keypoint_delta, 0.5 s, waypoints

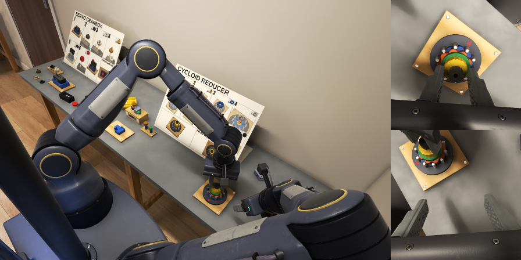R 222 706 408, -20 88 43, 91 1 42, 79. L 133 738 493, -1 100 1, -99 -1 15, 33. Base. Camera 809, 5 70 72, 100 -8 0

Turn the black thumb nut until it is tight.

R500500500500500500500500500 L501500501503499467493500531 B500500500
